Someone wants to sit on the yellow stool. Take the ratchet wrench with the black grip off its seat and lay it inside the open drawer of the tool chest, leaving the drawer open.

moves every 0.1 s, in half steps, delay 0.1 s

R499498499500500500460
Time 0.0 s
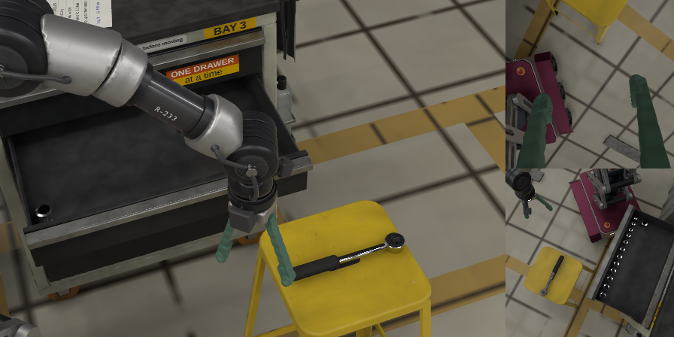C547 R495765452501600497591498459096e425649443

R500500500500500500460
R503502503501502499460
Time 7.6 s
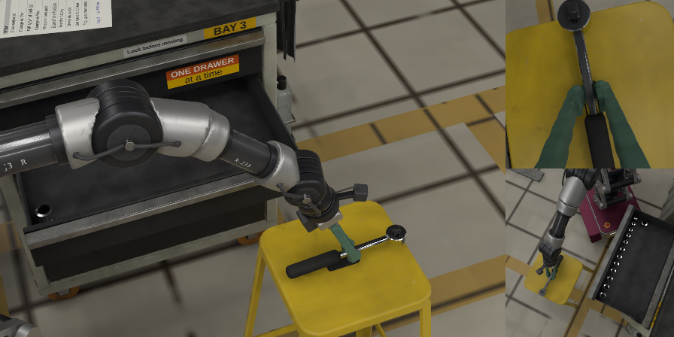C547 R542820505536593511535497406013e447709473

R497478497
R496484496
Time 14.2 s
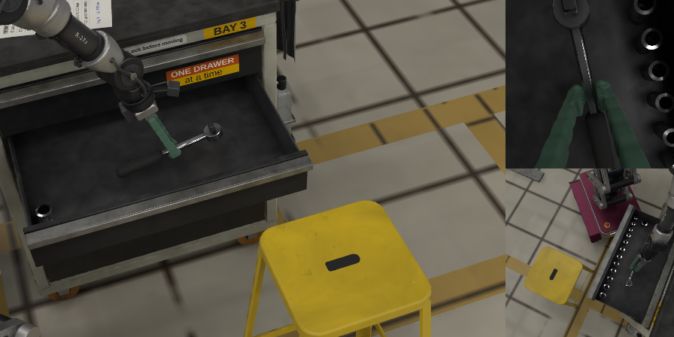C547 R451825579529595509535498406013e388692532

hold
R500492497
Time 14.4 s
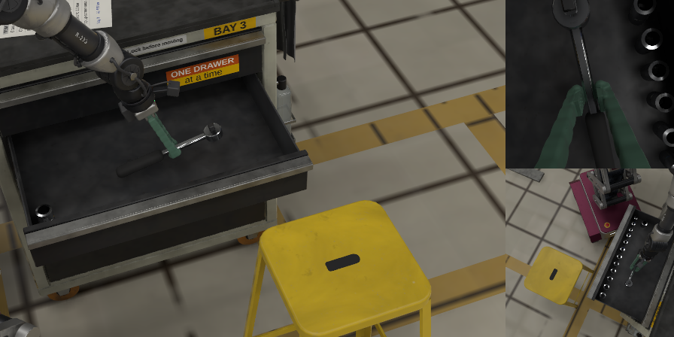C547 R451825579529595509535498406013e388692532

hold
hold
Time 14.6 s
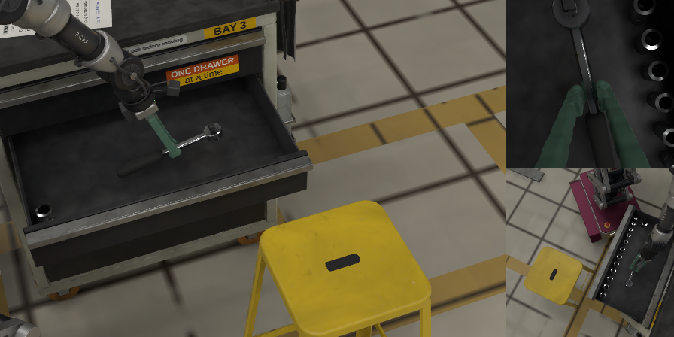C547 R451824579529595509535498407013e388692532

hold
R499498496499500501500
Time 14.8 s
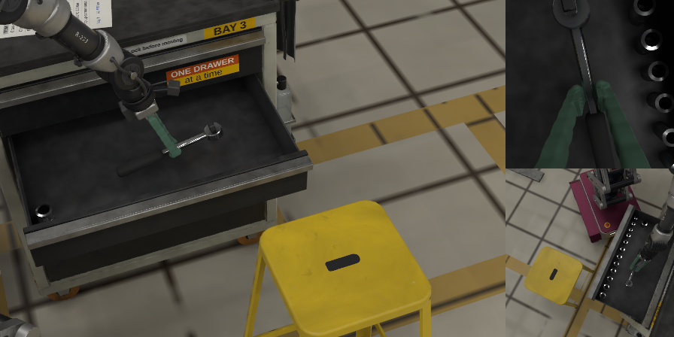C547 R451824579529595509535498406013e388692532

R499500496500500503500
R499504496499500504500
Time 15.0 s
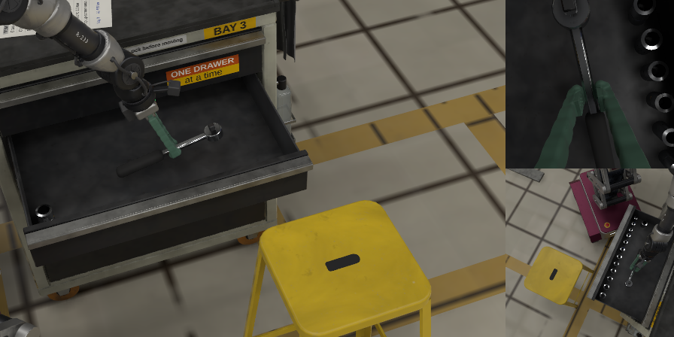C547 R451825579528596508535497407013e388693532

R499508496499500507500
R497514497499500507500
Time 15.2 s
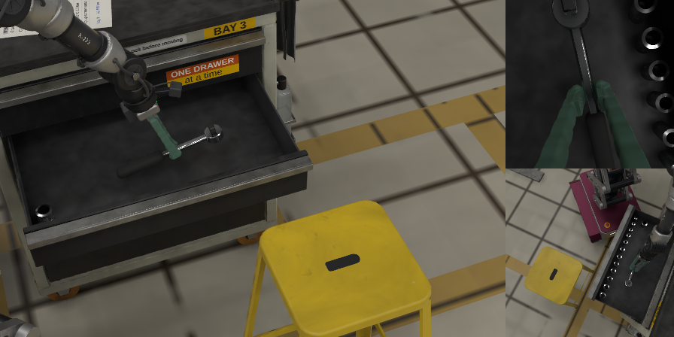C547 R451826579526596507536497407013e390694532

R497518494497500508500
R497520494496500510500
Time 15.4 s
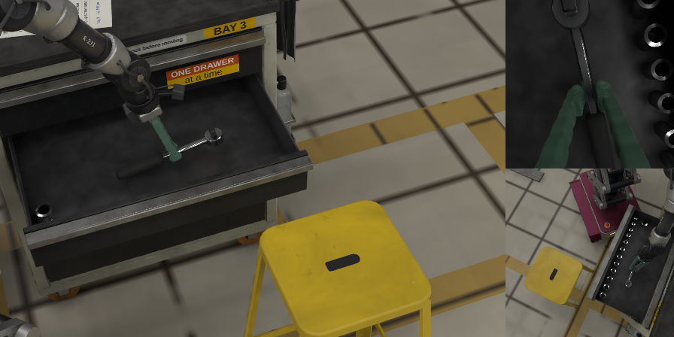C547 R451829579523597506536497407013e392696532

R499520496497500511500
R497520494499500510500
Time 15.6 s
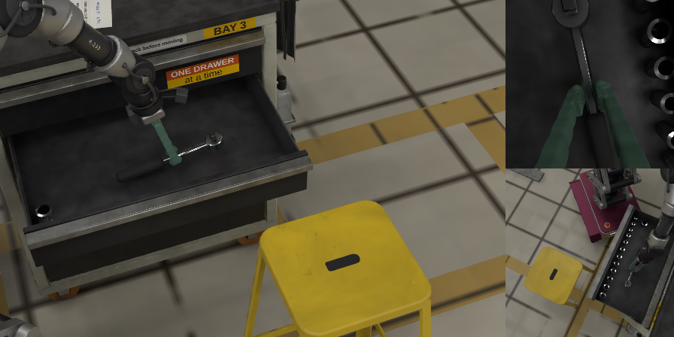C547 R451832579519598504536497407013e394699531

R496520496499500510500
R497518494497500508500
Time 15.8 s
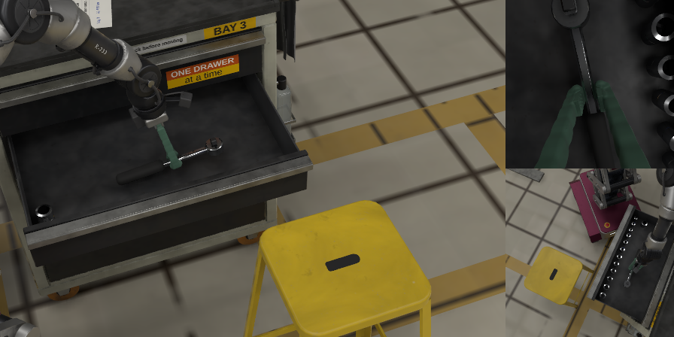C547 R451835579516599504536498407013e396702531

R499518496497500508500
R497514497497500508500
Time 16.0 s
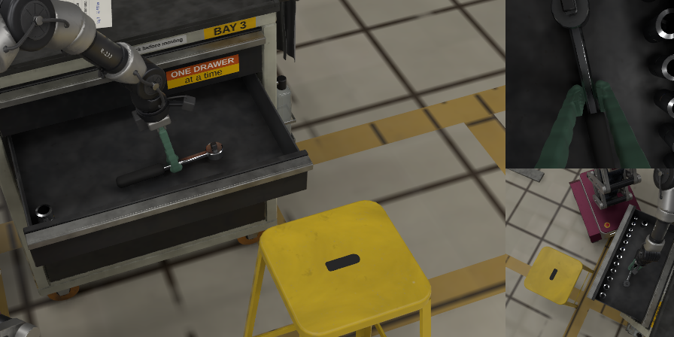C547 R451837579513599502536497407013e398705530

R496512496499500507500
R497506497500500506500
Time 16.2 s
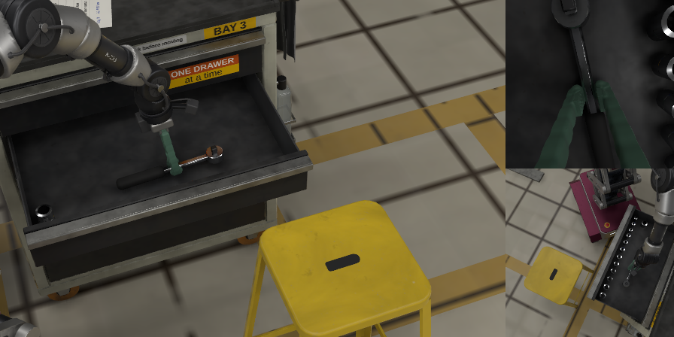C547 R451839579510600501536498407013e400708530

R496502496
hold
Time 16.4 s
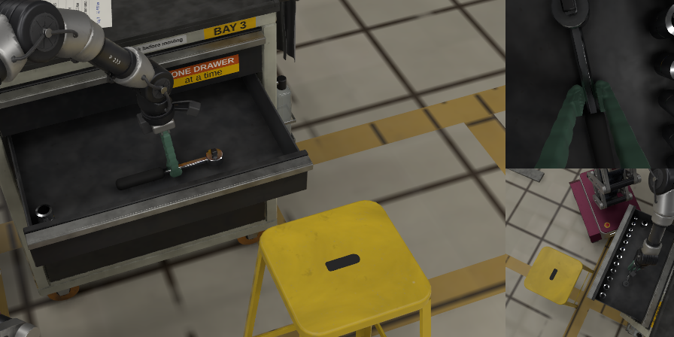C547 R450840579508600501536498407013e400709530

hold
R500494497500500500500
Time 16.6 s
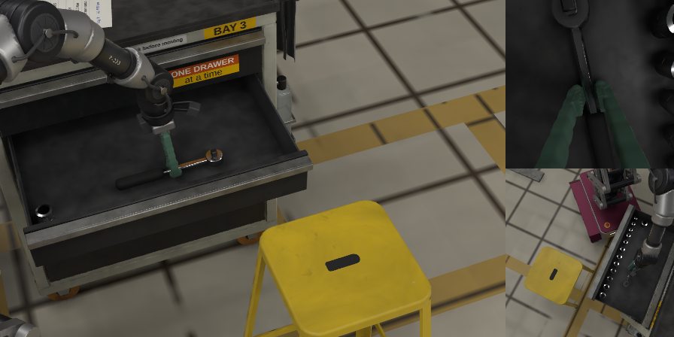C547 R450840579508600501536498407013e400709530

hold
hold
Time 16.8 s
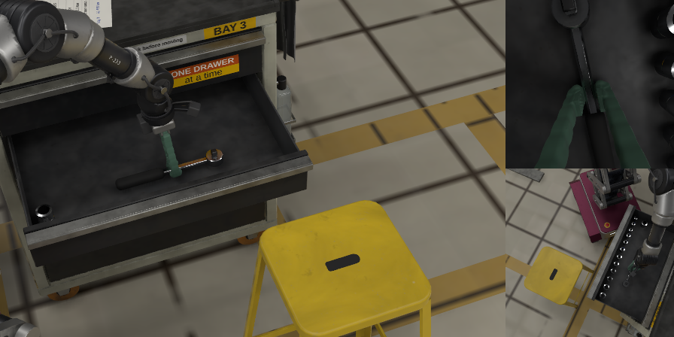C547 R450840579508600501536498407013e400709530

R499498496500500500537
hold
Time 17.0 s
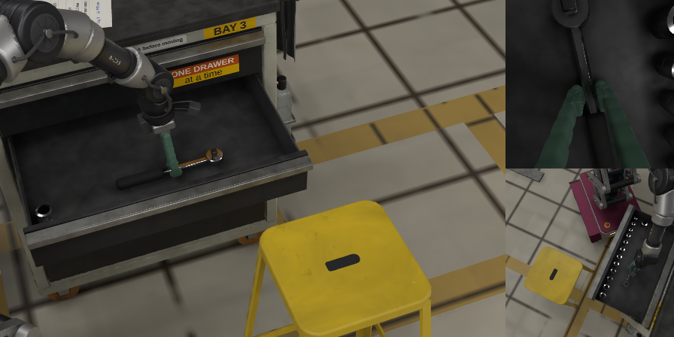C547 R450840579508600501536498407016e400709530

hold
hold
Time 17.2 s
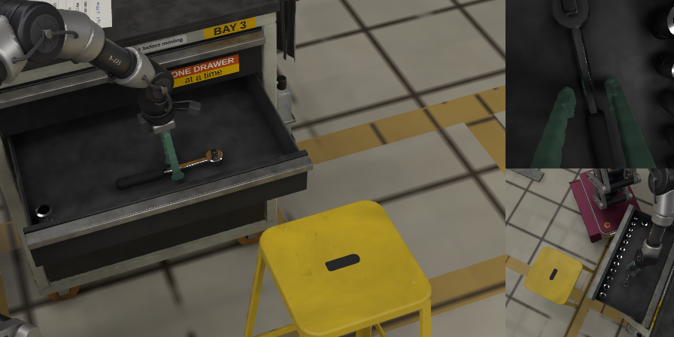C547 R450840579508600501536498407050e400709530

hold
hold
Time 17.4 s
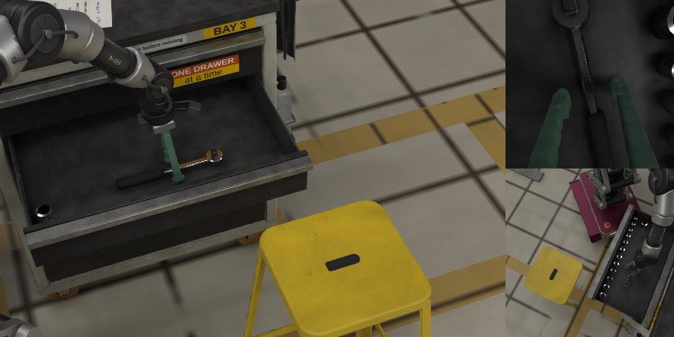C547 R450840579508600501536498407050e400709530

hold
R499490496
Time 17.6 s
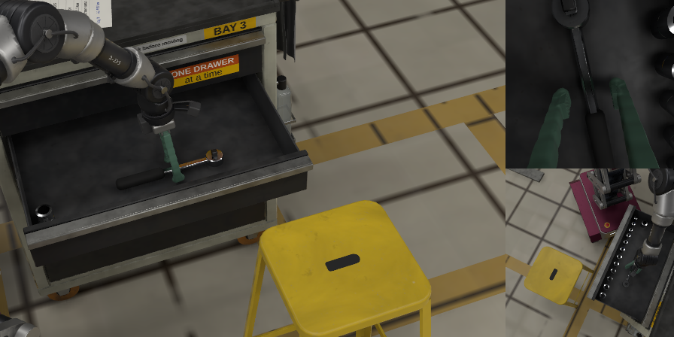C547 R450840579508600501536498407050e400709530

R501482496
R500468497
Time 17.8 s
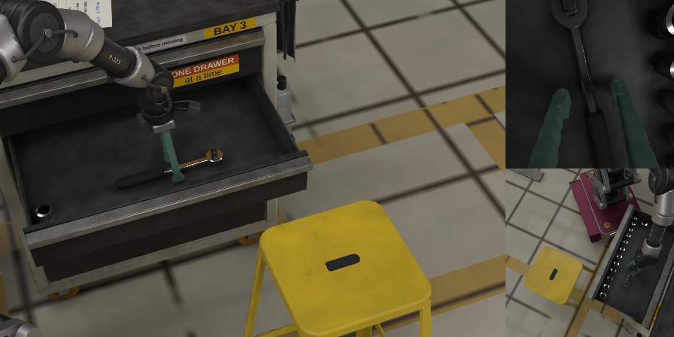C547 R451839579508600501536498407050e400708530

R499456496
R499442496e489494506
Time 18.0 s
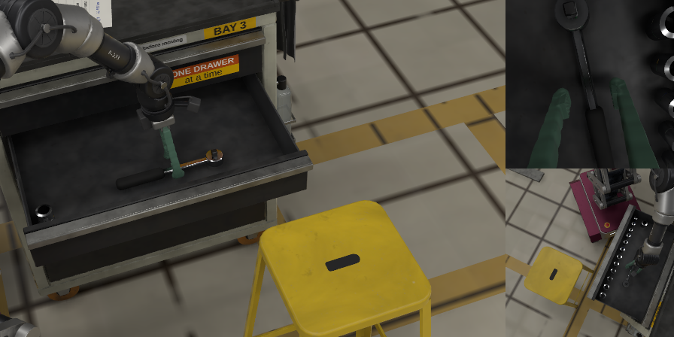C547 R450834579508600501536498407050e400704529

R500434494e487488504
R496428493e493478499
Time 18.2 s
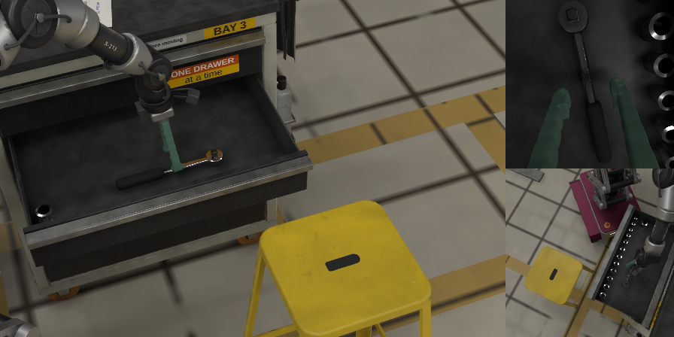C547 R450827579508600501536498407050e398698529

R497424486e496474496
R499420482
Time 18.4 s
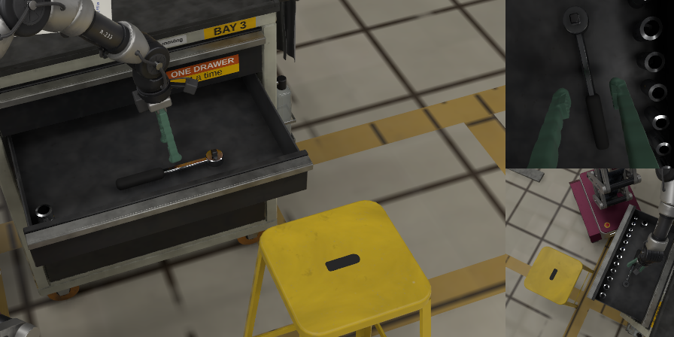C547 R450819578508600501536498407050e397691528

R499418479
R500418477
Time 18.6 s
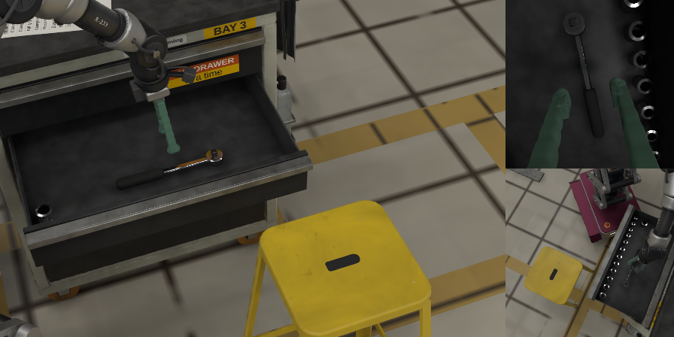C547 R450810576508600501536498407050e395683525

R502420476
R499422473
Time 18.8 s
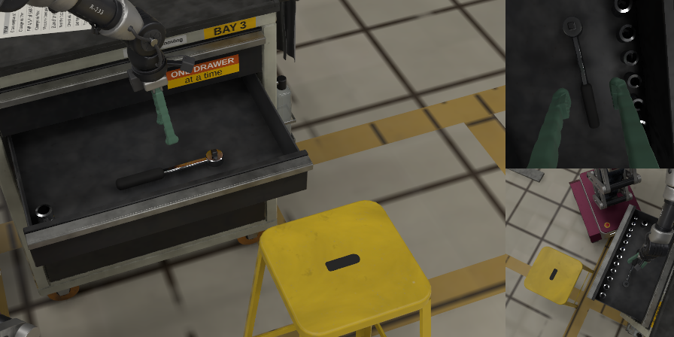C547 R450802573508600501536498407050e394676523

R496424473
R497428472
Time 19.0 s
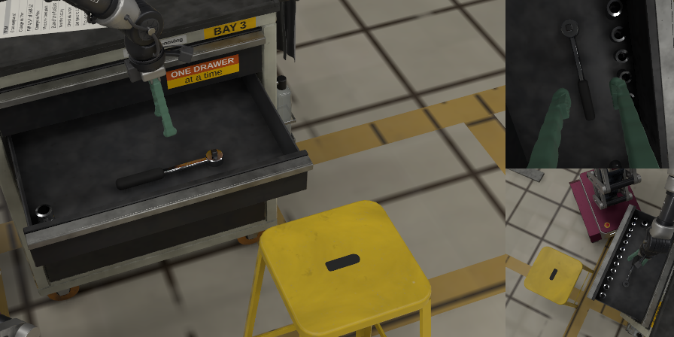C547 R450794571508600501536498407050e392669520

R500434472
R500446475
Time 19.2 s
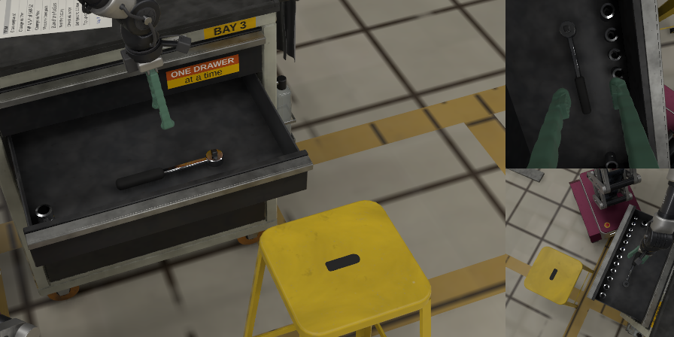C547 R450786568508600501536498407050e391663516

R502458479
R500472483
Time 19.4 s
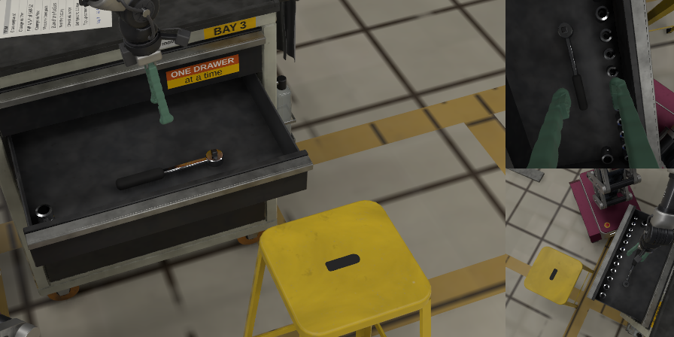C547 R450782566508600501536498407050e390660514

R501482487
R501490493
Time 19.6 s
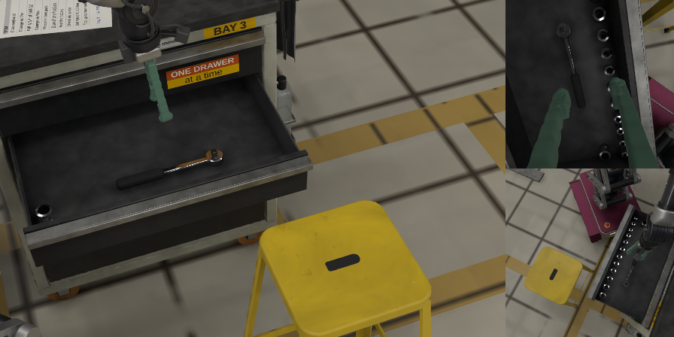C547 R450780564508600501536498407050e390658513

hold
hold
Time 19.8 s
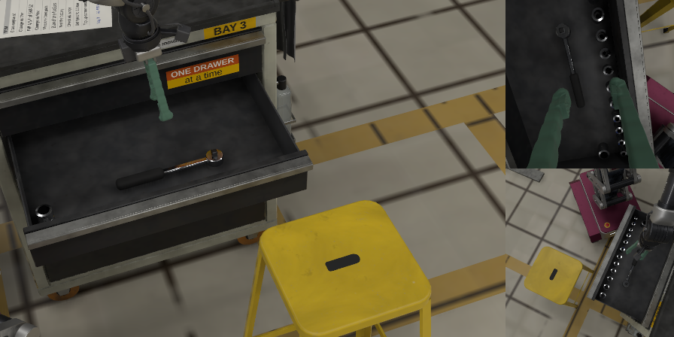C547 R451780564508600501536498407050e390658513

hold
hold
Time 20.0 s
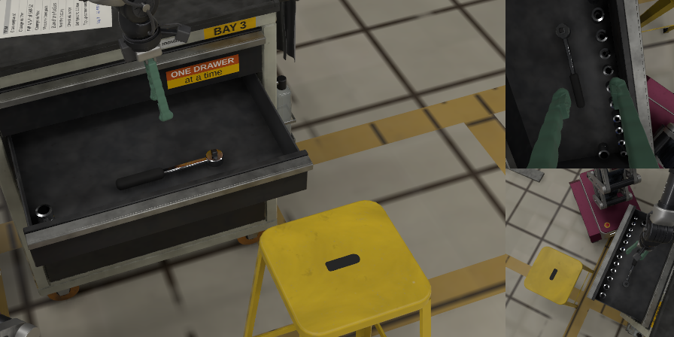C547 R451780564508600501536498407050e390658513

hold
hold
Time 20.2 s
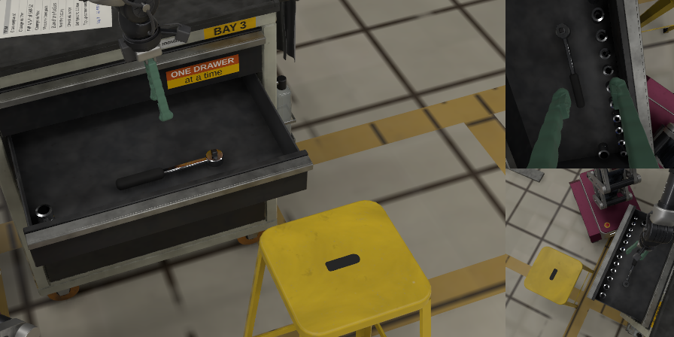C547 R451780564508600501536498407050e390658513

hold
hold
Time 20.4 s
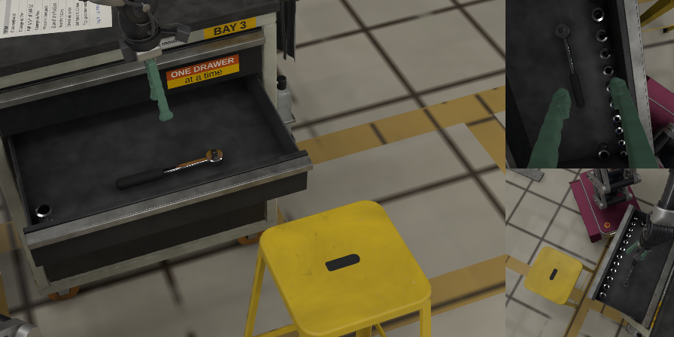C547 R451780564508600501536498407050e390658513

hold
hold
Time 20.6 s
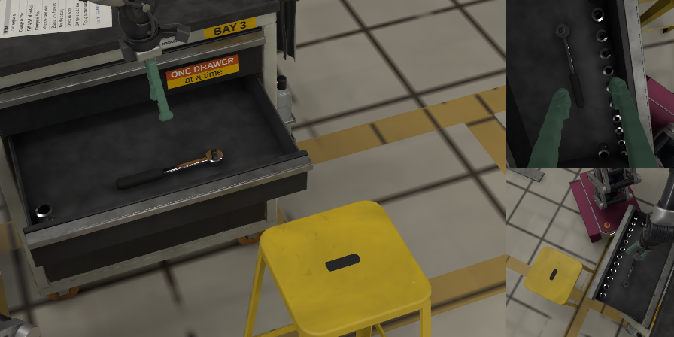C547 R451780564508600501536498407050e390658513

hold
hold
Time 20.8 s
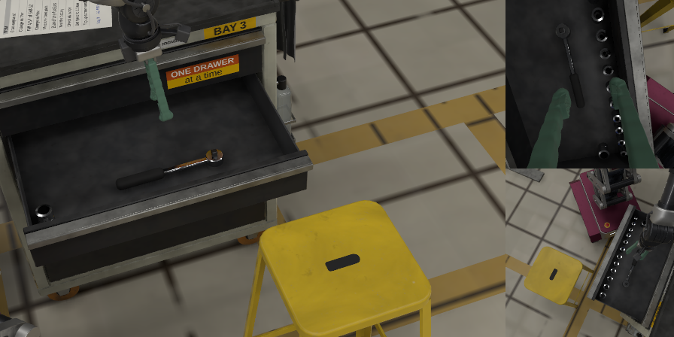C547 R451780564508600501536498407050e390658513

hold
hold
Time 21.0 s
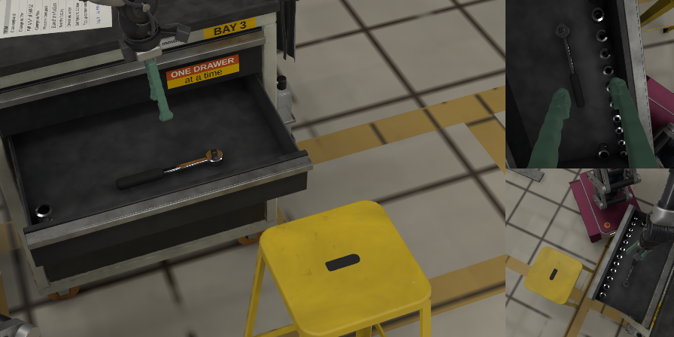C547 R451780564508600501536498407050e390658513

hold
hold
